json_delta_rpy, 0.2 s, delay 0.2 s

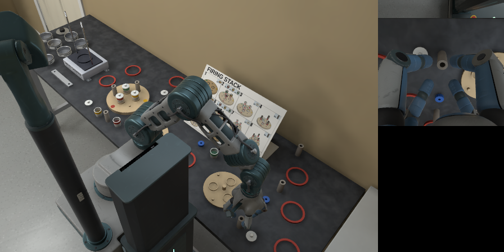R -320 -249 864, 0 0 -100, 70 -71 0, 47, tips 0 -33 158, 33 0 157, 0 33 158, -32 0 157. Base. Camera -548 265 1907, 47 -48 -74, -72 -70 0

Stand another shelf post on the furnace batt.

{"arm": {"position": {"x": 1.4, "y": -0.3, "z": -20.1}}}
